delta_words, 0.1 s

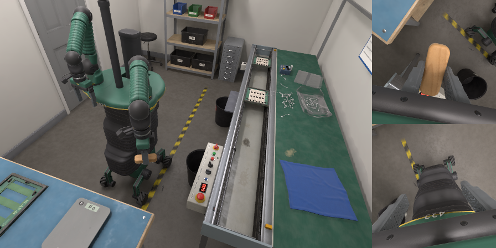R -541 720 988, 0 100 0, -91 0 42, 100. L -144 710 578, 0 100 1, -15 -1 99, 35. Base. Camera 1011, 3 66 75, 100 -4 0

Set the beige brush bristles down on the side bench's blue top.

R right 1 away 1 tipaway 0 L right 1 up 1 away 1 tipaway 0 close 13 B551481433
